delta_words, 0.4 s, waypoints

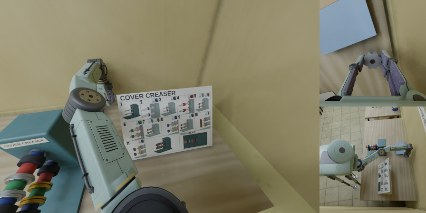R -349 451 595, 0 100 0, 8 0 100, 42. Base. Head -12 40. Camera 505, 0 64 76, 100 0 0

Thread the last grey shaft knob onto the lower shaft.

R right 9 up 14 tipaway 2 ccw 1 tipleft 1 close 12 B500500500
